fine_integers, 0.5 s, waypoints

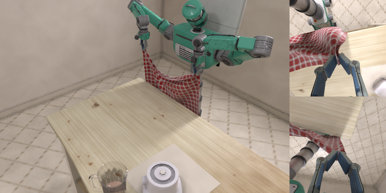R 317 -273 1222, 0 0 -100, 0 -100 0, 3. L 294 232 1221, 0 0 -100, 0 100 0, 6. Base. Camera 1409 1129 2040, -50 -64 -58, -78 62 -2
31714,-27305,122183,31388,-2,14,318,29391,23191,122093,-44,31410,2,582,0,0,0

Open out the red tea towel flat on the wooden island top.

47062,-27269,111451,31371,12,1722,581,47050,23393,111401,-105,30360,53,555,-3,-8,-1
